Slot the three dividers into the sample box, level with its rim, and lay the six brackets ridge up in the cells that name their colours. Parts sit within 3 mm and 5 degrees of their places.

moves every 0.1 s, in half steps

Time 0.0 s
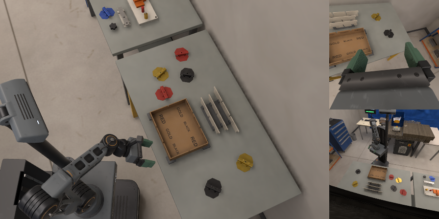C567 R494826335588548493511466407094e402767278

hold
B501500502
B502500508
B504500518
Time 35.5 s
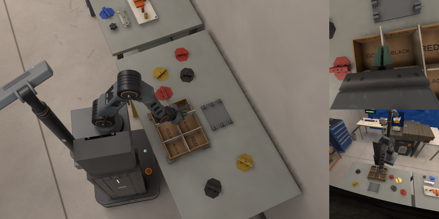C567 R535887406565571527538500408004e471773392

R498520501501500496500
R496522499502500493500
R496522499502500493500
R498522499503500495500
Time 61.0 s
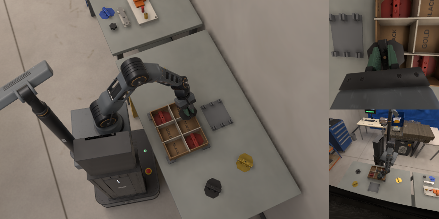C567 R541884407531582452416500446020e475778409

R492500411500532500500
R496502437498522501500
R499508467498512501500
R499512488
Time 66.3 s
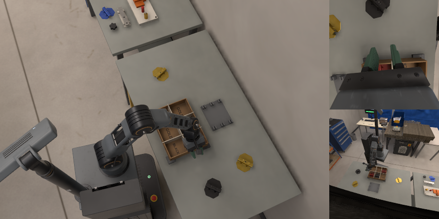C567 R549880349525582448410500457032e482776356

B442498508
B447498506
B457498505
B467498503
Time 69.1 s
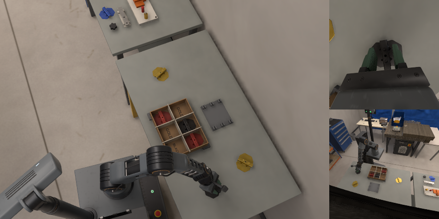C567 R573896310550583476458500409040e501783319

R500528500500500500490
R500520500
R500510500
R500504500
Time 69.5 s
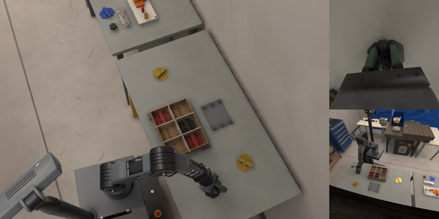C567 R573901310550583476458500409030e504786319

hold
hold
R500500500500500500470
hold
hold
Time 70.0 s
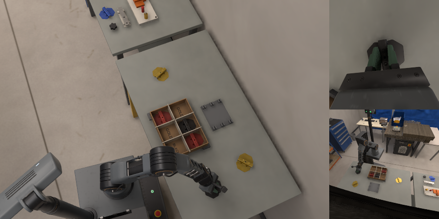C567 R573901310550583476458500409020e504786319

hold
hold
hold
R500492500
R499482502
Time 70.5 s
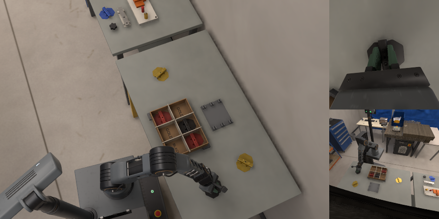C567 R573900310550583476458500409020e504786319

R493456506500502500500
R484436515500506500500
R465428535500516500500
R446438558500524500500
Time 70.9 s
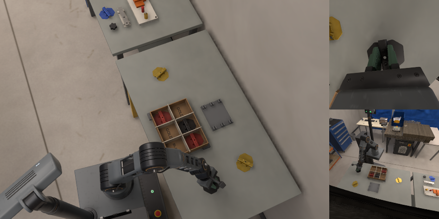C567 R568887315549583472451500413020e495779321

R428460575500532500500
R415482586500536500500
R408496592500540500500
R409500594500540500500
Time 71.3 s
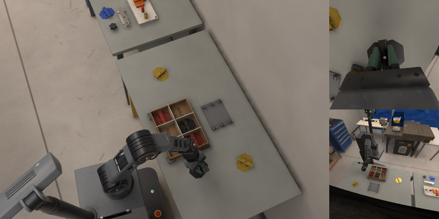C567 R550883333540583461430500429020e485774330

R409502594500540500500
R411502593501540502500
R412502591501538502500
R419502584500536500500
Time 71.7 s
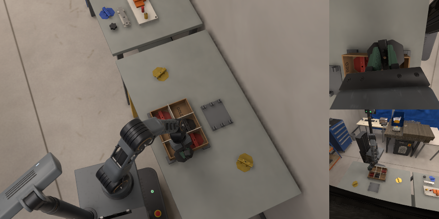C567 R532884352528583451413500450020e480775341

R436502567500528500500
R453504547500520500500
R476508524500512500500
R490512509
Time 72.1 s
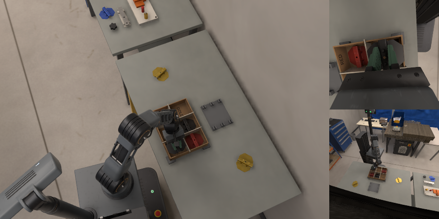C567 R524885360522583448408500462020e478776347

R499510502
hold
hold
hold
R504506499
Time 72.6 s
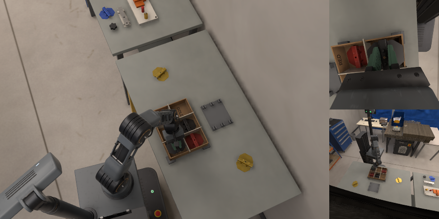C567 R524886361522583448408500462020e478777348

R506514500
R506526500
R502536499
R500544500
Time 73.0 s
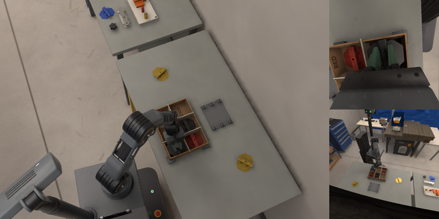C567 R525891360522582448408500462020e481780350

R500544500
R500538500
R498528501
R498518501
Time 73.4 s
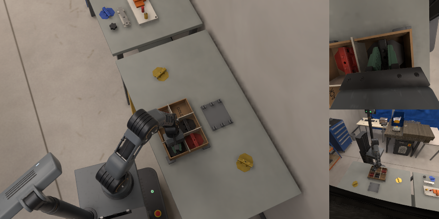C567 R525899360522582448408500462020e485784355

R501510502
hold
hold
R500504500499500498512
hold
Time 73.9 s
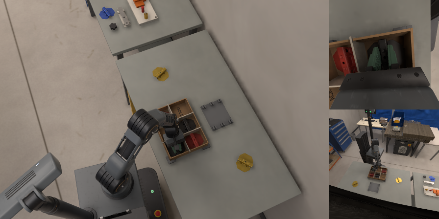C567 R525900360521583448408500462020e485785355

hold
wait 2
R500498500
hold
hold
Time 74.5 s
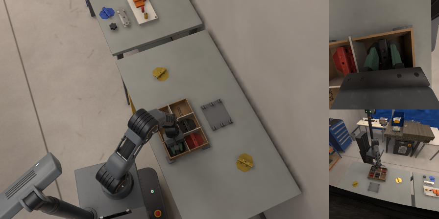C567 R525900360522582448408500462032e485785355

hold
R500494500
R500484500
R500462500
R504444499
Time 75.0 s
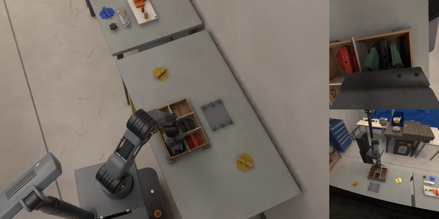C567 R525898360522582448408500462032e484783353

R516440497500498500500
R533448492500494500500
R565466487500488500500
R592486481500482500508
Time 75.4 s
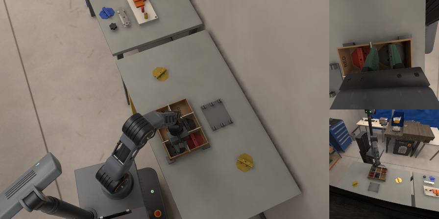C567 R530887360524583449409501459032e482778347

R615498479498478501500
R627500477498474501500
R628500475499474498500
R630500474499474498500
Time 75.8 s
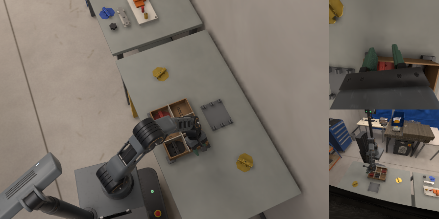C567 R557886354532583454418500443040e492783344

R632500476499474498500
R632500476499472498500
R631500476499472498500
R631500476499474498500
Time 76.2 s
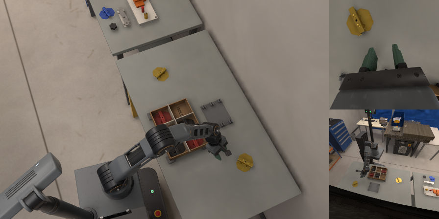C567 R581886349540582460429500430040e504791341

R631506476499474498500
R625514478499474498500
R609528480500478500500
R587538485500482500500
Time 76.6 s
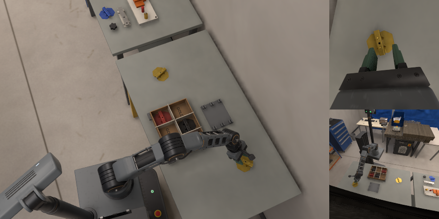C567 R607887344546582467442500418040e516806337

R553530490499488498500
R528516496
R511506501501496498500
R502504501
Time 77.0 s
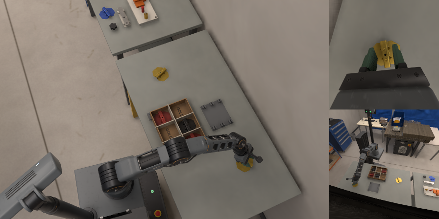C567 R617892342549582470448500414040e520813336

hold
hold
R501508502
R501516502
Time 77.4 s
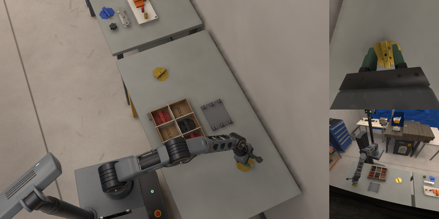C567 R617893342550582471449500414040e520814336

R501524502
R501528502
R500528500
R500526500500500500490
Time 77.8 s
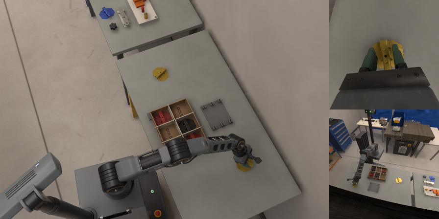C567 R617899343549582471449500414040e521817337

R500516500
R500508500
R500504500
hold
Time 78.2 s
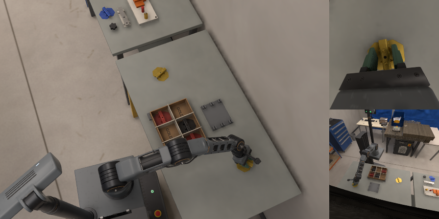C567 R617901343549582471449500414032e522819337

hold
R500500500500500500470
hold
hold
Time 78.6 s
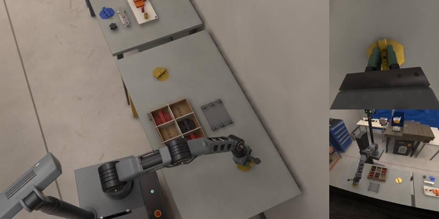C567 R618901343549582471449500414020e522819337

hold
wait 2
R500492500
R498480501
R493454506500502500500
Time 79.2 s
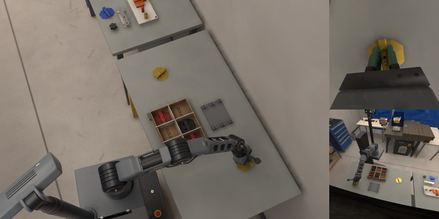C567 R617900343549582471449500414020e521818337

R481434514500504500500
R462426532500508500500
R438434552500512500500
R418456570500518500500
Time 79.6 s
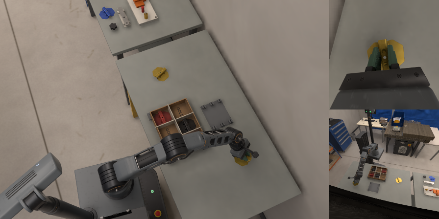C567 R610886349548582468445501417020e515806339

R406480578498522501500
R401494581498522501500
R398498584500522500500
R399500582500522500500
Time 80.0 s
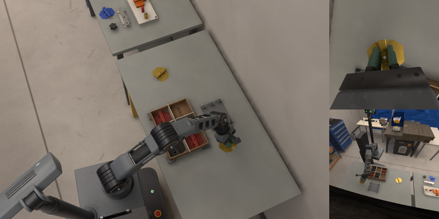C567 R590883366543582461432500426020e506799348

R400502584500522500500
R400502584500522500500
R398502584501522502500
R398500584501522502500
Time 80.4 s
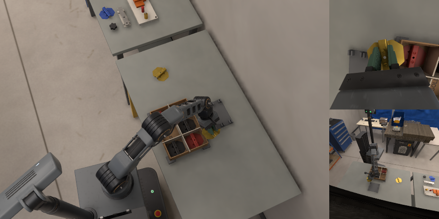C567 R569883383536582455422500438020e497797358

R400500584500522500500
R398502584500522500500
R398502584500522500500
R403502581500522500500
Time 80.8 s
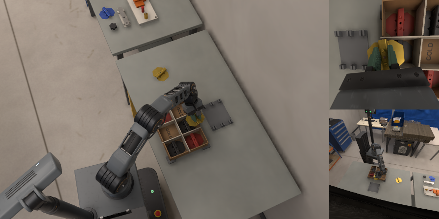C567 R548883400529581450413500450020e489799367

R409502575498520501500
R428502561500516500500
R448504542500512500500
R473510522
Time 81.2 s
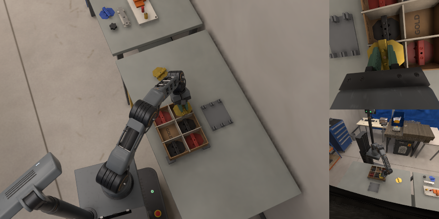C567 R533884413523581446408500461020e484804375

R490514509
R497510503
hold
R500500500
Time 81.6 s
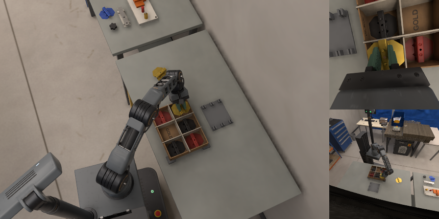C567 R532886414522581446408500462020e483806376

hold
hold
hold
R499504502
R497512503
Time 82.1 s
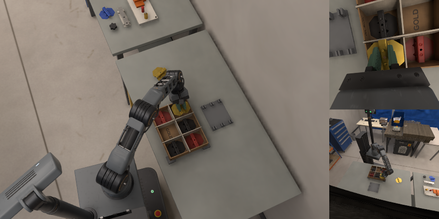C567 R532886414522581446408500462020e483806376

R496526501
R498536501502500501500
R500544500
R502544499
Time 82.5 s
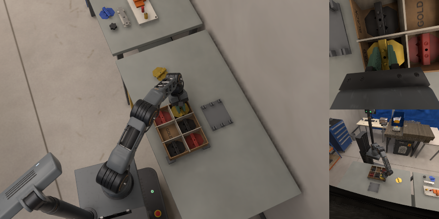C567 R531893415522582447408500462020e484809377

R500538500
R500528500
R500518500
R500510500500500500512
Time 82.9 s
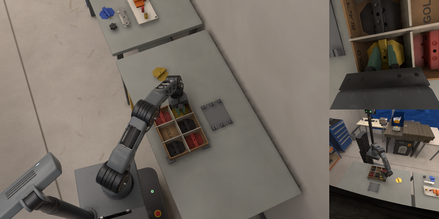C567 R532900415522582447408500462020e485813379

hold
hold
R500500500
hold
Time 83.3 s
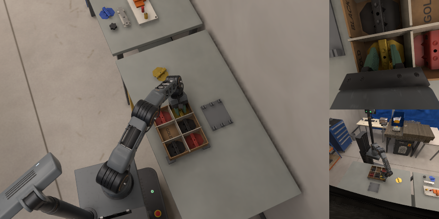C567 R532900415522582447408500462032e485814379

hold
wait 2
R500492500
R500482500
R498462501
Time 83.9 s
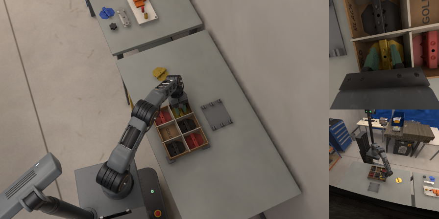C567 R532898415522582447408500462032e485813378

R499444502500498500500
R496440514500488500500
R490450528500474500500
R481470556500452500500
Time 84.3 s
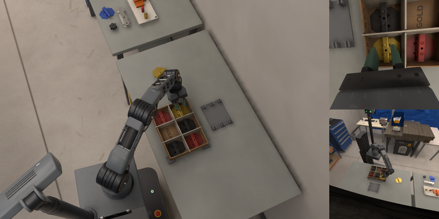C567 R530887419529582450413500450032e482806377

R473488579500434500508
R466498598500420500500
R462500605500412500500
R459500610500406500500
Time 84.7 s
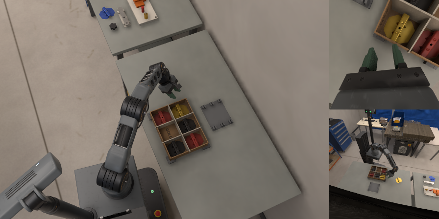C567 R523886439551582474456500410040e473806380

R458500612501406502500
R457500615501406502500
R456502613501406502500
R454506612501406502500
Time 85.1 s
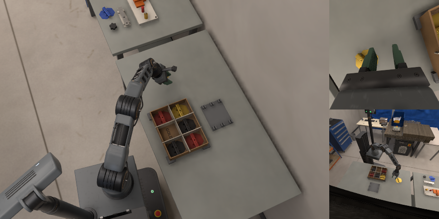C567 R514886463555583511522499402040e467807383

R454512607501410502500
R460526591502424501500
R468538574502438501500
R481532547502460501500
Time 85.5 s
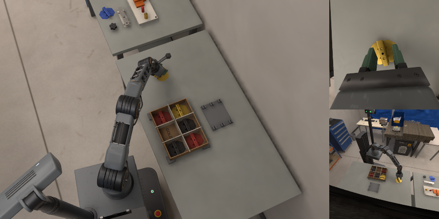C567 R506892480542583537566499425040e467814386

R490518524500478500500
R497506509
hold
hold
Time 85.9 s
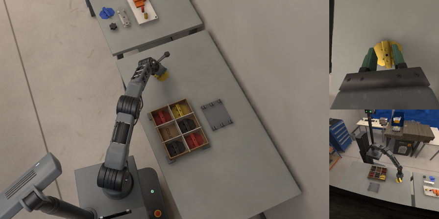C567 R505893482540583539571499429040e467817387

hold
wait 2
R501506498501498502500
R501514496
R501524496500498500500
